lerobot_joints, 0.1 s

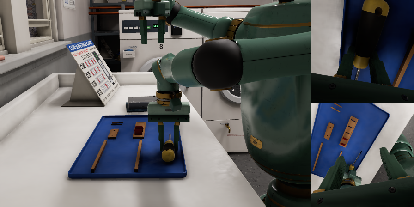R joints 124 57 -78 115 -121 146 72, 393 -259 297, 0 1 -100, -90 -43 -1, 62. L joints 98 6 -100 100 116 -101 17, 410 -25 21, 2 6 -100, 95 -31 0, 26. Torso joints 270. Base. Camera 646 770 355, -23 -94 -25, -97 25 -2
{"right_j1.pos": 124.5, "right_j2.pos": 56.8, "right_j3.pos": -77.9, "right_j4.pos": 115.4, "right_j5.pos": -121.1, "right_j6.pos": 146.0, "right_j7.pos": 71.7, "right_grip.pos": 56, "left_j1.pos": 97.7, "left_j2.pos": 6.4, "left_j3.pos": -100.0, "left_j4.pos": 100.0, "left_j5.pos": 116.0, "left_j6.pos": -100.9, "left_j7.pos": 17.5, "left_grip.pos": 24, "t1.pos": 270.5, "forward.pos": 0.0, "left.pos": 0.0, "turn_left.pos": 0.0}

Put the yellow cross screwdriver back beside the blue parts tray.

{"right_j1.pos": 124.5, "right_j2.pos": 56.8, "right_j3.pos": -77.9, "right_j4.pos": 115.4, "right_j5.pos": -121.1, "right_j6.pos": 146.0, "right_j7.pos": 71.6, "right_grip.pos": 56, "left_j1.pos": 97.3, "left_j2.pos": 6.4, "left_j3.pos": -100.1, "left_j4.pos": 100.0, "left_j5.pos": 115.5, "left_j6.pos": -100.7, "left_j7.pos": 17.4, "left_grip.pos": 15, "t1.pos": 270.5, "forward.pos": 0.0, "left.pos": 0.0, "turn_left.pos": 0.0}
